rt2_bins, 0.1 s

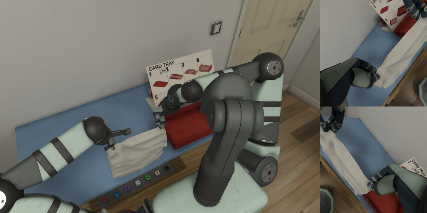R 386 -45 263, -24 7 -97, 96 13 -23, 0, tips 13 38 102, 14 48 105, 3 45 104, -11 41 103. L 385 153 251, -24 -8 -97, -97 13 22, 0, tips 15 -40 101, 18 -52 105, 3 -52 104, -11 -47 102. Base. Camera -87 206 911, 62 -33 -71, -47 -88 0

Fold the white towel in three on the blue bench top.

0 128 128 128 128 128 128 255 128 128 128 128 128 128 128 128 128 128 128 128 128 128 128 128 128 128 255 128 128 128 128 128 128 128 128 128 128 128 128 128 128 128
